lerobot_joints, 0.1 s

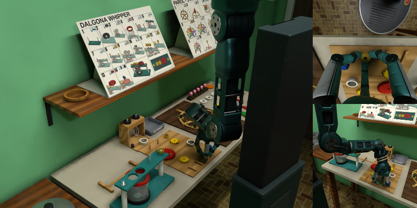R joints 23 -10 92 -41 -81 -88, 266 -155 822, 0 0 -100, 31 95 0, 21, tips 0 -18 152, 18 10 152, -16 9 152. Torso joints 832. Base. Camera -525 797 1698, 68 -57 -45, -64 -77 0
{"j1.pos": 22.7, "j2.pos": -10.4, "j3.pos": 92.1, "j4.pos": -40.5, "j5.pos": -80.9, "j6.pos": -88.3, "grip.pos": 14, "thumb_x.pos": 0.0, "thumb_y.pos": -18.0, "thumb_z.pos": 151.5, "index_x.pos": 17.7, "index_y.pos": 10.2, "index_z.pos": 151.9, "middle_x.pos": -15.7, "middle_y.pos": 9.0, "middle_z.pos": 151.6, "t1.pos": 832.4, "forward.pos": 0.0, "left.pos": 0.0, "turn_left.pos": 0.0}

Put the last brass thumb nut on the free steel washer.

{"j1.pos": 22.4, "j2.pos": -11.1, "j3.pos": 95.4, "j4.pos": -40.3, "j5.pos": -83.1, "j6.pos": -89.8, "grip.pos": 4, "thumb_x.pos": 0.0, "thumb_y.pos": -6.6, "thumb_z.pos": 146.3, "index_x.pos": 2.5, "index_y.pos": 1.7, "index_z.pos": 143.8, "middle_x.pos": -1.0, "middle_y.pos": 0.8, "middle_z.pos": 143.4, "t1.pos": 832.4, "forward.pos": 0.0, "left.pos": 0.0, "turn_left.pos": 0.0}
